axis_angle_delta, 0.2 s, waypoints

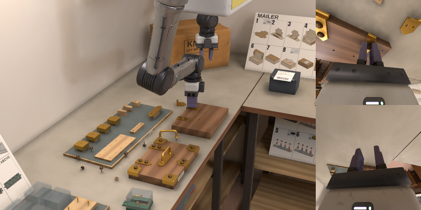R 197 -400 948, 0 0 -100, -86 -50 0, 30. L 132 -102 850, -2 2 -100, 30 -95 -3, 11. Base. Camera -539 1464 1648, 42 -80 -43, -89 -46 -1

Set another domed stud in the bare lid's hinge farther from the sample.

right position: 0.0 0.0 0.0; rotation: 0.00 0.03 1.00 0.6
left position: 0.0 0.1 -0.1; rotation: 0.44 0.90 -0.01 0.1; gripper: 0.7
base: 0.0 0.0 0.0
